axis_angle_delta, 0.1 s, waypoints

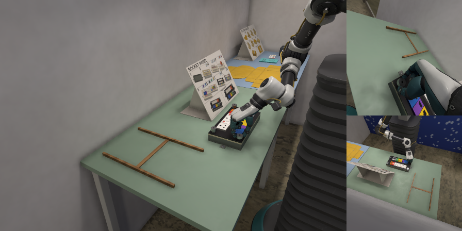R 189 -365 66, 1 -1 -100, 63 -78 1, 13, tips 15 27 125, 15 65 125, 7 44 70, -10 42 63, -22 41 57. Base. Camera 963 -96 599, -69 -54 -48, -60 80 -4

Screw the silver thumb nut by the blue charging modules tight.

position: 0.0 0.0 0.1; rotation: 0.60 0.80 -0.04 0.5; gripper: 1.6; thumb: -0.4 -0.2 0.0; index: 0.5 0.2 0.0; middle: 0.0 0.0 0.0; little: 0.0 0.0 0.0
base: 0.0 0.0 0.0
